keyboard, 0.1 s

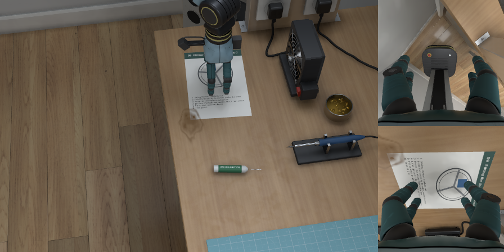R 57 1080 867, 0 100 0, -7 0 100, 85, tips 19 -51 131, 19 51 132, -19 51 132, -19 -51 132. L 425 1020 1218, 0 100 0, -60 0 -80, 112, tips 19 66 131, 19 -66 131, -19 -66 131, -19 66 131. Camera 1121, -1 83 55, 100 1 0

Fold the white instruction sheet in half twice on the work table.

R> f7 x14 thumb 0 7 1 index 0 -11 1 middle 0 -10 1 ring 0 10 1
